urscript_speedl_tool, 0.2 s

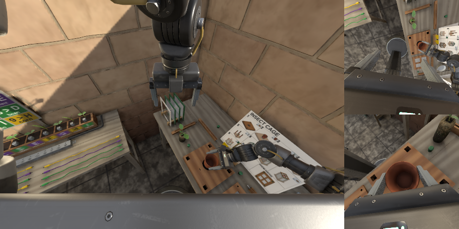R 228 715 207, -67 74 3, 4 0 100, 79. L 9 267 261, 0 100 0, 100 0 0, 110. Base. Head 0 52. Camera 829, 0 79 62, 100 0 0

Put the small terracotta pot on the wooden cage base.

speedl(in_tool([-0.014, -0.006, 0.012, 0.00, 0.00, 0.00]), a=5) # right
rq_move(103) # right
speedl(in_tool([0.000, 0.000, 0.000, 0.00, 0.00, 0.00]), a=5) # left
rq_move(0) # left
set_base([0.000, 0.000, 0.00])
set_head([0.00, 0.00])
